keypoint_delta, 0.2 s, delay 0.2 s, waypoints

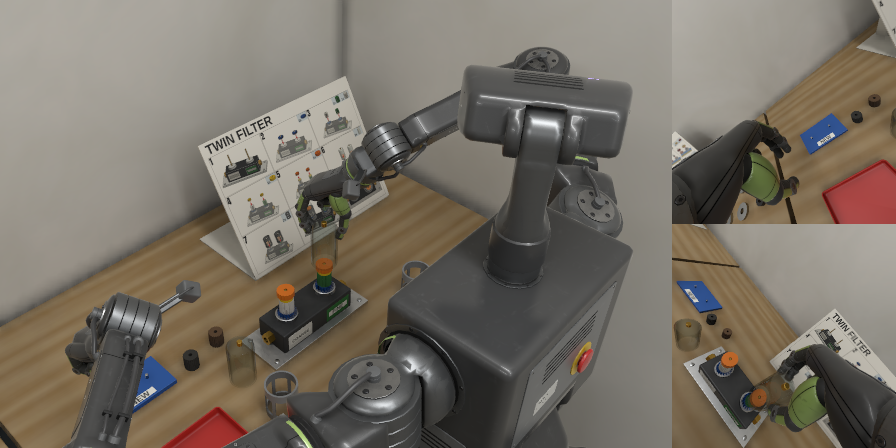R -17 835 1035, -1 100 0, -91 -1 41, 42, tips 15 17 124, 24 75 125, 7 74 125, -10 42 56, -22 42 51. L -312 839 696, 0 100 0, 72 0 -69, 35, tips 15 -22 124, 24 -72 125, 7 -72 126, -10 -40 66, -21 -39 60. Base. Camera 1862, 0 62 78, 100 -1 0

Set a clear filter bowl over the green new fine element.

R500536501488500506515501494t502522495i499489498m500490497r500499501l501499501 L499500500505500497498500503t500500500i500500500r500500499l500500499 B500500500
